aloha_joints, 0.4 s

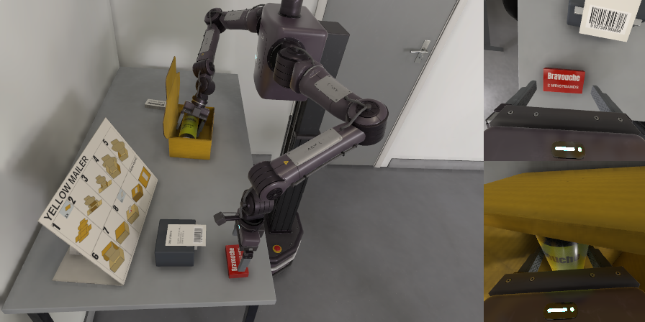R joints 71 46 -113 118 -26 -34 48, 395 -42 38, 34 39 -86, -94 6 -34, 82. L joints 90 120 -114 102 -60 -3 -106, 219 590 70, 12 1 -99, 6 -100 0, 110. Torso joints 775. Base. Camera 341 1112 855, -13 -75 -64, -99 8 11
[1.578, 2.093, -1.991, 1.774, -1.042, -0.050, -1.856, 1.00, 1.236, 0.800, -1.965, 2.057, -0.461, -0.586, 0.840, 0.75, 0.775, 0.000, 0.000, 0.000]

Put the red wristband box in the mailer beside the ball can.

[1.577, 2.095, -1.985, 1.776, -1.048, -0.049, -1.856, 1.00, 1.277, 0.804, -1.973, 2.085, -0.491, -0.584, 0.883, 0.75, 0.773, 0.000, 0.000, 0.000]
